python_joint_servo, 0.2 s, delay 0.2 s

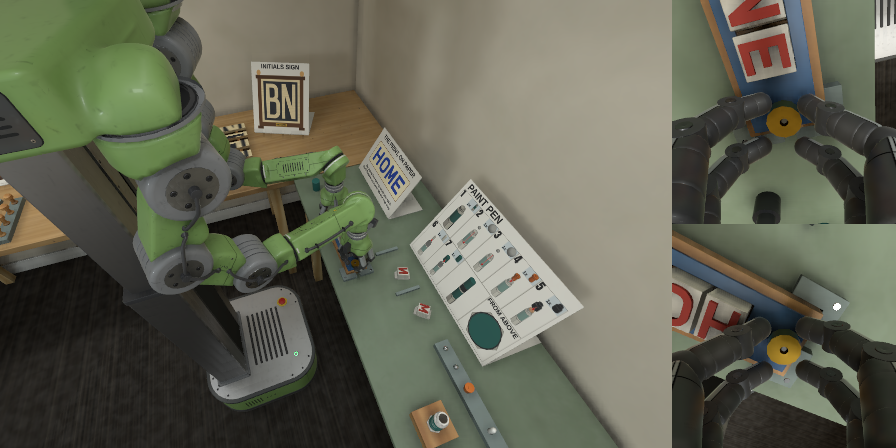R joints -17 -24 51 64 144 109 -136, 410 -96 46, 1 0 -100, 48 -88 1, 17, tips 19 -16 146, 18 16 146, -18 16 147, -18 -17 147. L joints -16 -5 9 94 139 121 140, 411 100 45, 1 0 -100, -97 26 -1, 17, tips 18 17 147, 18 -17 147, -18 -17 147, -18 17 147. Torso joints 785. Base. Camera 177 -598 920, 20 59 -78, 94 -34 -1
right.servo_j([-0.305, -0.427, 0.889, 1.112, 2.522, 1.907, -2.379])
right.gripper.move(0.017)
right.move_thumb(0.019, -0.016, 0.146)
right.move_index(0.018, 0.016, 0.146)
right.move_middle(-0.018, 0.016, 0.147)
right.move_ring(-0.018, -0.017, 0.147)
left.servo_j([-0.287, -0.084, 0.160, 1.638, 2.418, 2.110, 2.444])
left.gripper.move(0.017)
left.move_thumb(0.018, 0.017, 0.147)
left.move_index(0.018, -0.017, 0.147)
left.move_middle(-0.018, -0.017, 0.147)
left.move_ring(-0.018, 0.017, 0.147)
torso.move(0.785)
base.move(0.000, 0.000, 0.000)

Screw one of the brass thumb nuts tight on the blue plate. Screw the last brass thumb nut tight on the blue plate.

right.servo_j([-0.302, -0.441, 0.921, 1.066, 2.544, 1.867, -2.887])
right.gripper.move(0.002)
right.move_thumb(0.019, -0.007, 0.147)
right.move_index(0.018, 0.010, 0.146)
right.move_middle(-0.018, 0.008, 0.147)
right.move_ring(-0.018, -0.008, 0.147)
left.servo_j([-0.287, -0.070, 0.127, 1.646, 2.434, 2.087, 2.985])
left.gripper.move(0.004)
left.move_thumb(0.018, 0.012, 0.146)
left.move_index(0.018, -0.008, 0.147)
left.move_middle(-0.018, -0.008, 0.147)
left.move_ring(-0.018, 0.007, 0.147)
